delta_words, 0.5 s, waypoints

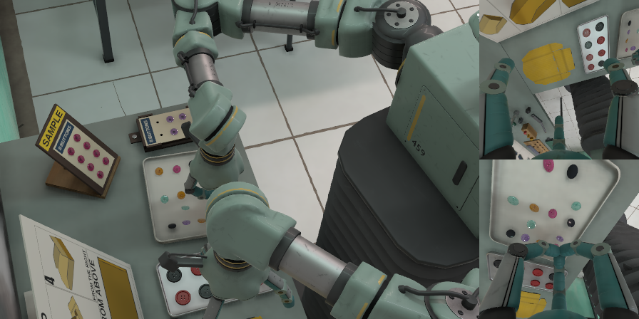R 10 1286 760, 1 100 0, 99 -1 12, 0, tips 0 -7 133, 7 4 133, -6 4 134. L 35 1090 471, 0 100 0, -48 0 88, 142, tips 0 82 147, 71 -41 147, -71 -41 147. Base. Camera 1331, 3 84 55, 100 -4 0

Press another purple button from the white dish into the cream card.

R right 2 down 16 away 2 ccw 1t500504497i494496495m506496495 L right 0 B500500500
